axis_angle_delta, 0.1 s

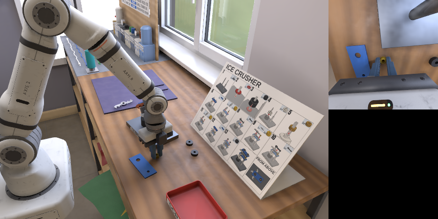R 476 -48 15, 1 0 -100, 97 25 1, 17. Camera 266 -694 643, 29 79 -54, 94 -35 0

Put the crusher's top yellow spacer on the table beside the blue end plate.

position: 0.0 0.0 0.0; rotation: -0.01 0.11 -0.99 0.1; gripper: 3.0
